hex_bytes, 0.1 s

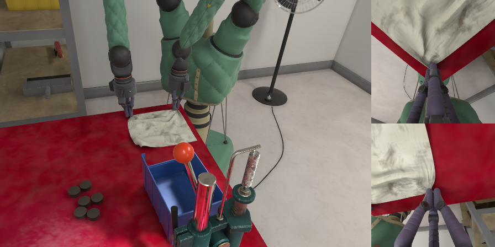R -180 707 984, 9 99 -4, -82 5 -57, 5. L 3 705 1051, -5 99 -10, -99 -6 -8, 5. Camera 1442, 4 60 80, 100 -7 0

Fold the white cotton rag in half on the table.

8267E3715800800800F3381D7F870A800800800FFF
